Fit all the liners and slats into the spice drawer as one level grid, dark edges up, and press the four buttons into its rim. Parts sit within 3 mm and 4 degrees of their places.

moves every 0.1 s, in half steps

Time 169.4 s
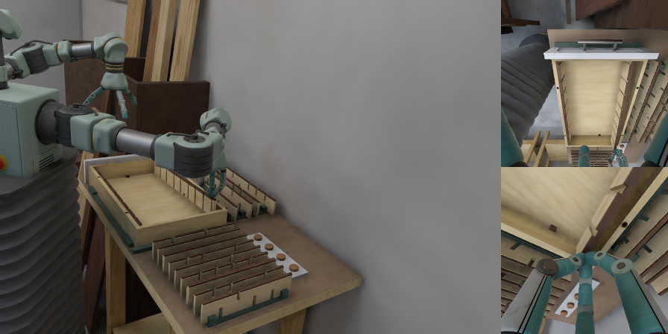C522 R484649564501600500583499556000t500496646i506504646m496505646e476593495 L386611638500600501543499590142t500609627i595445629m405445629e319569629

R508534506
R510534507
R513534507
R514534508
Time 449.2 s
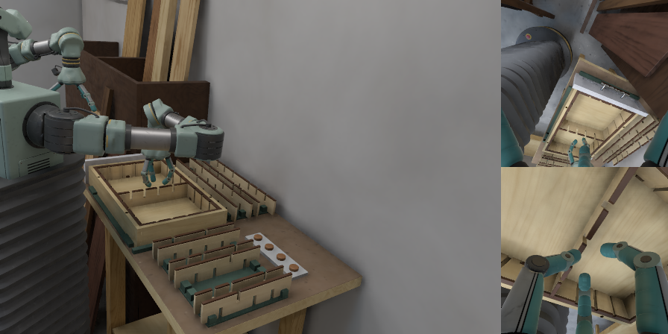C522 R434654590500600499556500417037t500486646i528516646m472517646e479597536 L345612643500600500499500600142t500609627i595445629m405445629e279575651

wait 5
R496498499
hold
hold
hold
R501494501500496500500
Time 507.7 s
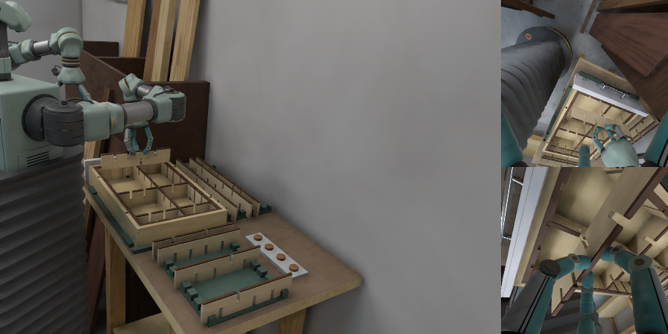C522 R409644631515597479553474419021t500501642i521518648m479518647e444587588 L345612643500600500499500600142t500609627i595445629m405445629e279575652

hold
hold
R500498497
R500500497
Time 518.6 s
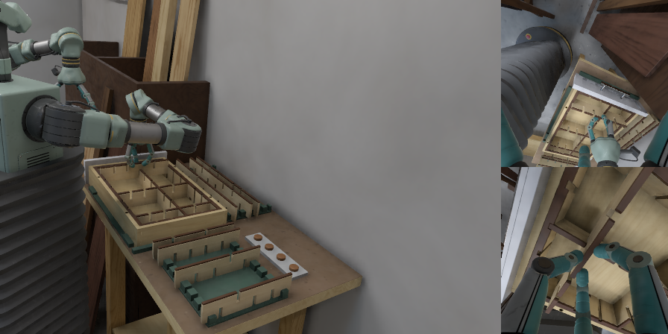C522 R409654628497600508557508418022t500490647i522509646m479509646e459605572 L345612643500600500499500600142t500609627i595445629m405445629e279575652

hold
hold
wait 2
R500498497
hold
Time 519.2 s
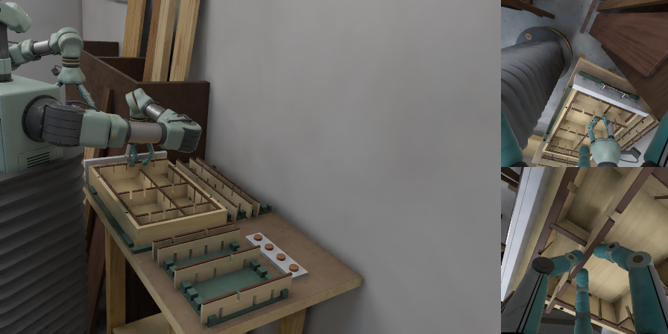C522 R409654628497600508557508418022t500490647i522509646m479508646e459605572 L345612643500600500499500600142t500609627i595445629m405445629e279575652

R501502496
R501504496503500500500
R501506496
R501504496
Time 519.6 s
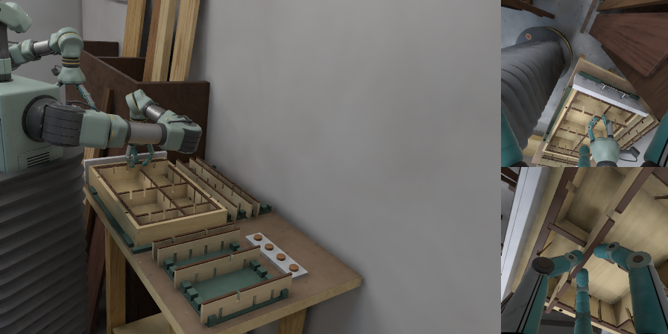C522 R409655628497600509557509418022t500490647i522509646m479508646e459606572 L345612643500600500499500600142t500609627i595445629m405445629e279575652

R500504497
hold
hold
hold
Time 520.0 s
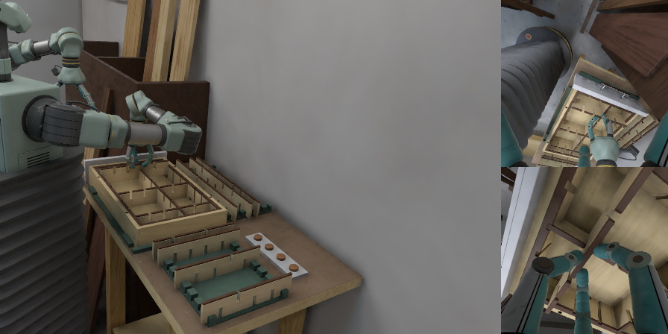C522 R410656628497600509557509418022t500490647i522509646m479508646e459606571 L345612643500600500499500600142t500609627i595445629m405445629e279575652

hold
Rt500491499i499500500m497501500
Rt500491498i499500500m496502500
Rt500491498i500501500m495503500
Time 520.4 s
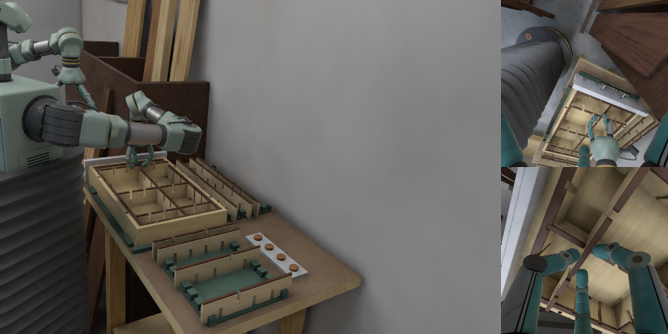C522 R410656628497600509557509418028t500483646i522509646m477509646e459606571 L345612643500600500499500600142t500609627i595445629m405445629e279575652

Rt500492499i501500500m498502500
R500498497t500498501i500502501m501501501
Rt500502502m503501501
Rt500504501i499503500
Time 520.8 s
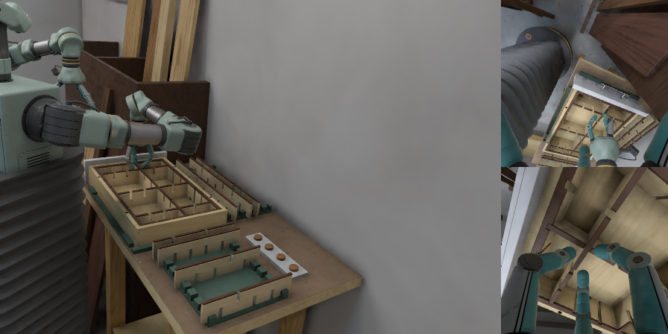C522 R410656628497600509557509418032t500479646i522510647m476511646e459606571 L345612643500600500499500600142t500609627i595445629m405445629e279575652

Rt500503500m502501500
Rt500502500i500501500
hold
Rt500501500m501500500
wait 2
R499494496500498500500
R499490496497496500500
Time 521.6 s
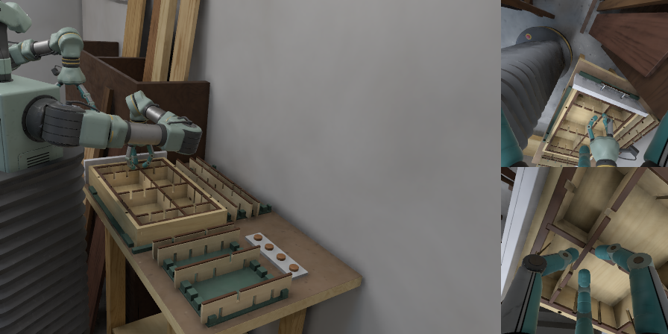C522 R410656627497600509558509419028t500483647i522512647m479512647e459606571 L345612643500600500499500600142t500609627i595445629m405445629e279575652

R499480496494490497500
R499472499492486497500
R497466500490480496500
R497466500490480496500
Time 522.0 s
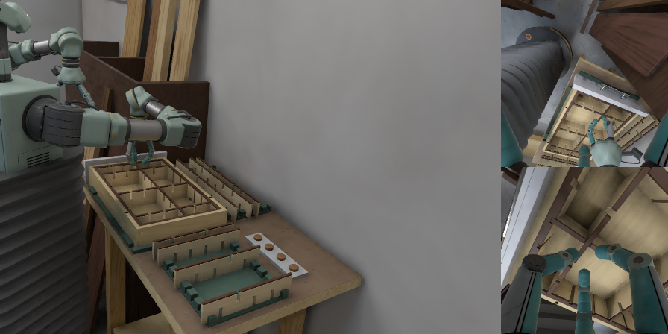C522 R409651627498600504564504424028t500483647i522512647m479512647e458602573 L345612643500600500499500600142t500609627i595445629m405445629e279575652

R497472500492484497500
R499480499494488497500
R500488497
hold
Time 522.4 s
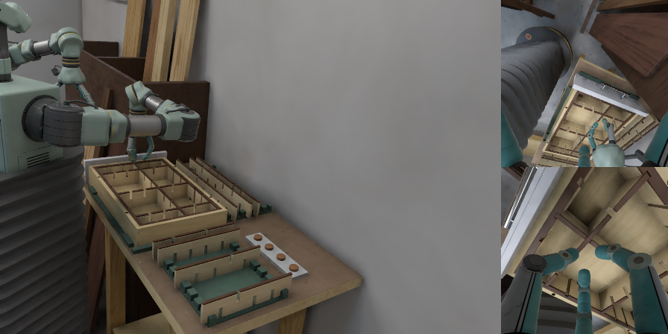C522 R409649627500600501569501428028t500483647i522512647m479512647e457597576 L345612643500600500499500600142t500609627i595445629m405445629e279575652

hold
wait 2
L497498500 B499498500
L494498506 B498496500
L489496511 B496493500
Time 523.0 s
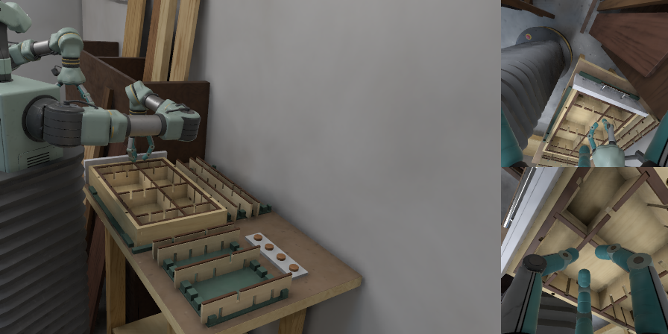C522 R409648627500600500569500428028t500483647i522512647m479512647e458597575 L345612643500600500499500600142t500609627i595445629m405445629e279575651

L487496516 B495490500
L484496518 B494488500
L484496521 B493487499
L483496525 B493487499
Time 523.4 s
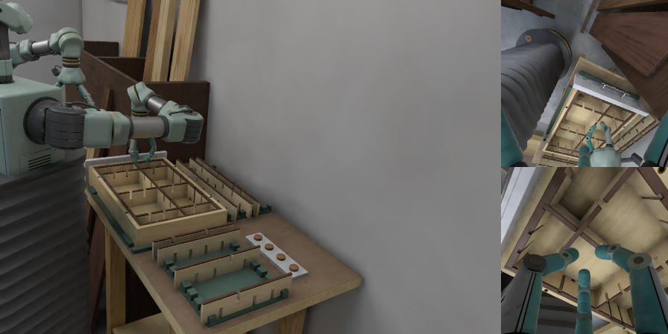C522 R412648623500600501569501428028t500483647i522512647m479512647e461597571 L346612643500600500499500600142t500609627i595445629m405445629e279575647

L480498525 B493487500
L483498520 B494489500
L486498517 B495492500
L490498510 B498495500
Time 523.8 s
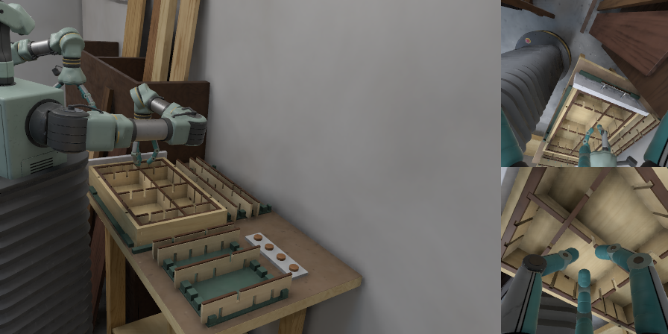C522 R416648618500600501569501428028t500483647i522512647m479512647e463597567 L346612642500600500499500600142t500609627i595445629m405445629e279574642

hold
hold
hold
hold
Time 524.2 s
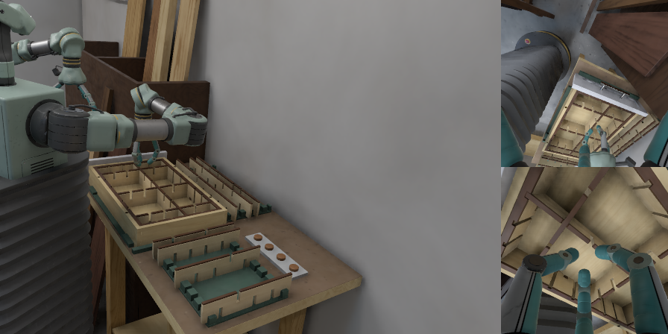C522 R416649618500600500569500428028t500483647i522512647m479512647e464597567 L346612644500600500499500600142t500609627i595445629m405445629e279574641

hold
hold
hold
R501498499
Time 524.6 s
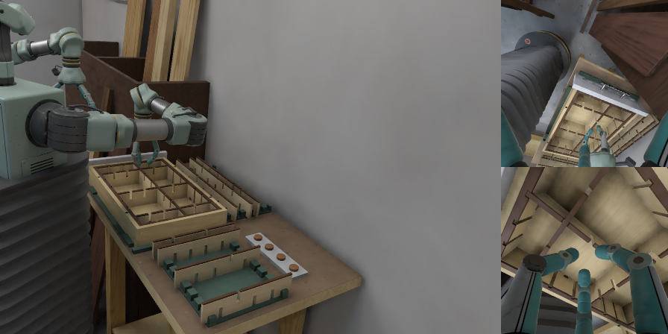C522 R416648618500600501569501428028t500483647i522512647m479512647e464597567 L346612643500600500499500600142t500609627i595445629m405445629e278574641

hold
hold
hold
R510498499500494500500
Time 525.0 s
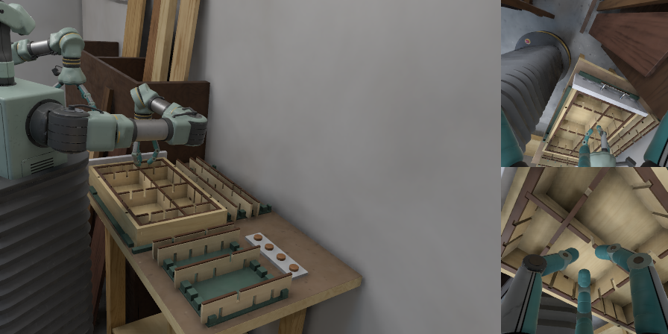C522 R416648618500600501569501428028t500483647i522512647m479512647e464597567 L346612643500600500499500600142t500609627i595445629m405445629e279574642

R521498501500488500500
R540498506501480499500
R554498508501474499500
R569498510503466497500
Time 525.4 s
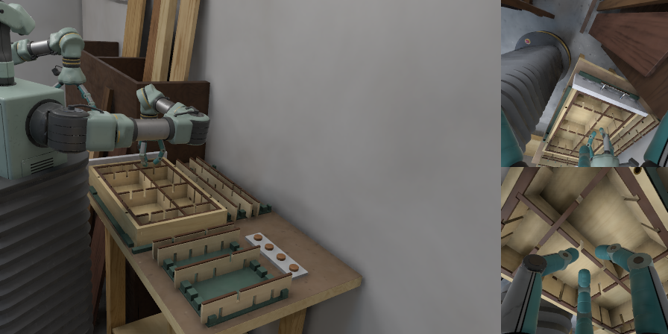C522 R423649620500600501577500437028t500483647i522512647m479512647e466596565 L346612643500600500499500600142t500609627i595445629m405445629e279574642

R581498513501460499500e523488474
R586500513501456496500
R586504513500456497500
R583502513501456496500
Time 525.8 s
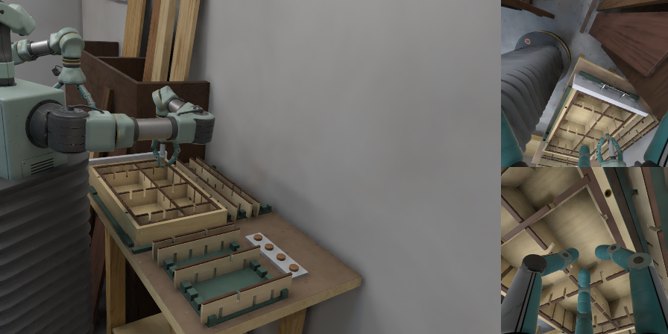C522 R437649622502600501591499458028t500483647i522512647m479512647e470593560 L346612643500600500499500600142t500609627i595445629m405445629e278574641

R583500515501456496500
R582500514501454496500
R583500513501454496500
R582498514500456497500
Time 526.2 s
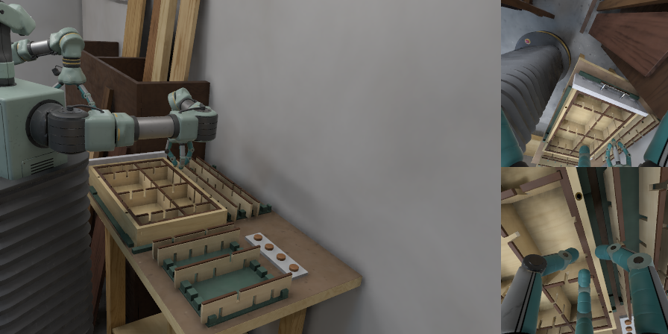C522 R450650624503600502598498480028t500483647i522512647m479512647e472590556 L346612643500600500499500600142t500609627i595445629m405445629e279574641

R582498514500456497500
R581498515501456496500
R583500513501456496500
R583500513500456494500
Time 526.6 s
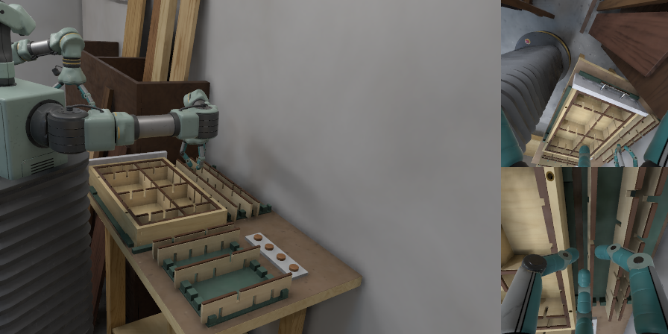C522 R464650627504600503600496506028t500483647i522512647m479512647e473588555 L346612643500600500499500600142t500609627i595445629m405445629e279574641

R586500515500456494500e490502513
R585498517500454494500
R585500517500454494500
R586498515499456496500
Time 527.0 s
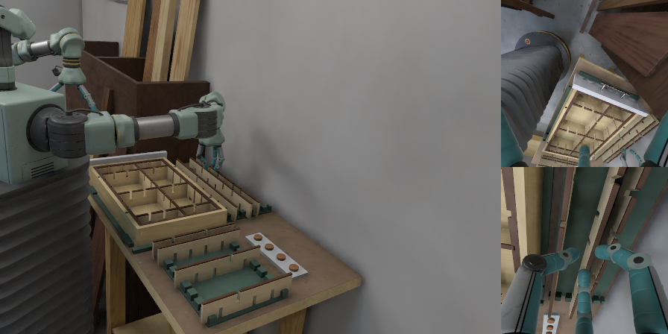C522 R481650630506600504593493535028t500483647i522512647m479512647e472588556 L346612643500600500499500600142t500609627i595445629m405445629e279575641

R583500515499456496500
R572512510499462496500
R557522506500468494500
R534528503
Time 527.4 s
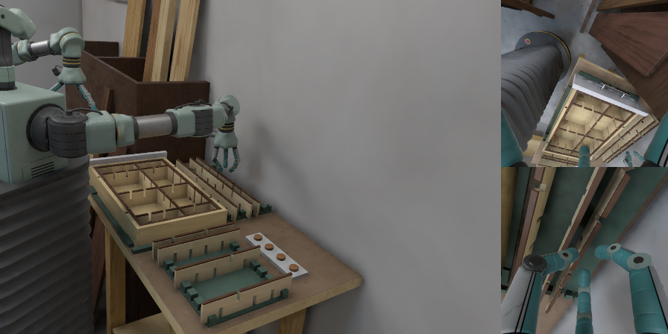C522 R492652632506600504585492553028t500483647i522512647m479512647e469588561 L346612643500600500500500600142t500609627i595445629m405445629e279575641

R516528501
R501518499500498500500
hold
hold
hold
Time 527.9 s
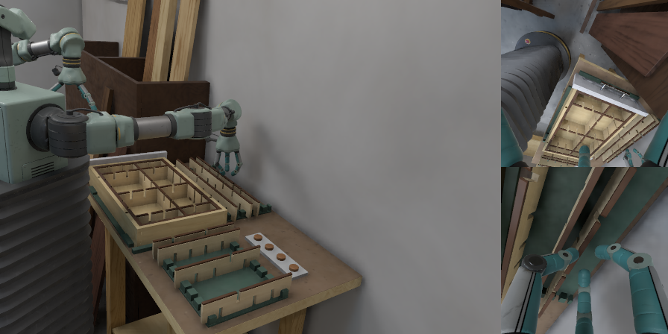C522 R494656633507600505583492556028t500483647i522512647m479512647e468591563 L346612643500600500499500600142t500609627i595445629m405445629e279575641

hold
hold
hold
R496498496
hold
hold
hold
Rt500502500
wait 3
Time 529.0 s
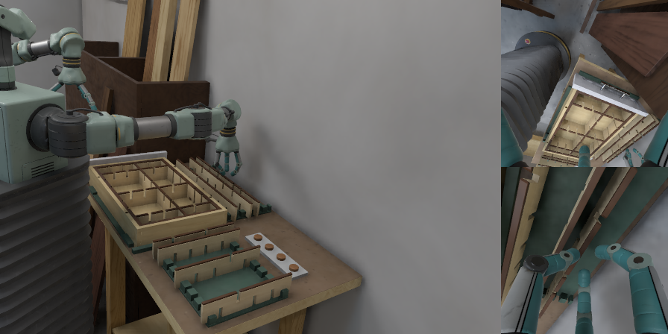C522 R494656633507600505583492556027t500484647i522512647m479512647e468591562 L346612643500600500499500600142t500609627i595445629m405445629e279575641

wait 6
R497498494
R497500494
R497502494499500501500
R496502496497498503500
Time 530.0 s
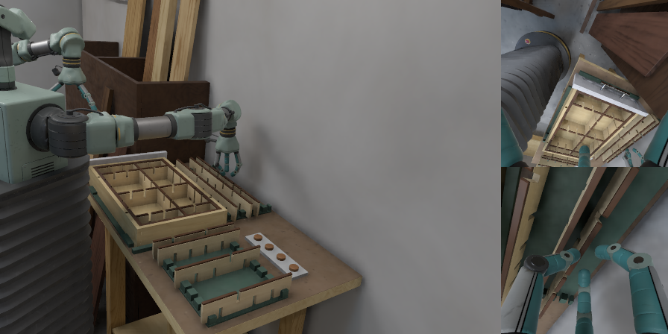C522 R494657633507600504583492556027t500485647i522512647m479512647e468591562 L346612643500600500499500600142t500609627i595445629m405445629e279575641

R496502496497498506500
R496502496497498506500
R497504494497500506500
R496506496
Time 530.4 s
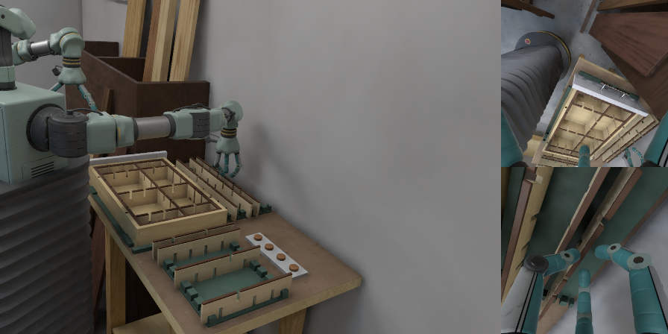C522 R493658633504600503582495557027t500485647i522512647m479512647e466592564 L346612643500600500499500600142t500609627i595445629m405445629e279575641

R497508494497500503500e477502526
R496508496497500503500
R497508494
R496512496
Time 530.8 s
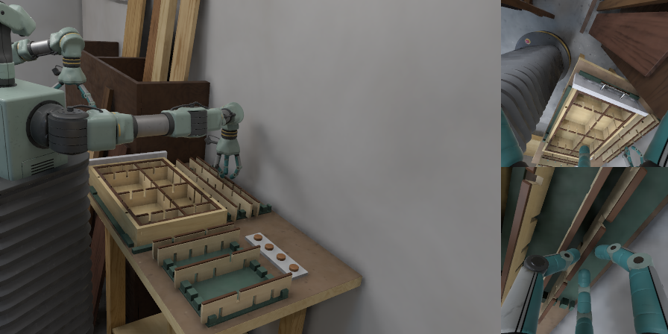C522 R493660633502600501582498557027t500485647i522512647m479512647e464592567 L346612643500600500499500600142t500609627i595445629m405445629e279574641

R497514494
R499512496
R497510494
hold
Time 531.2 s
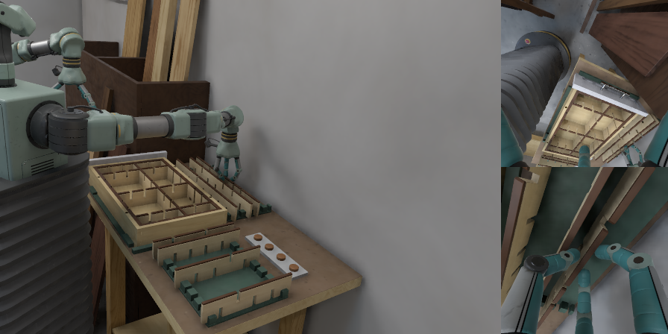C522 R493662632502600501582498557027t500485647i522512647m479512647e464594567 L346612643500600500499500600142t500609627i595445629m405445629e279575641

R494502494
hold
hold
R497496494
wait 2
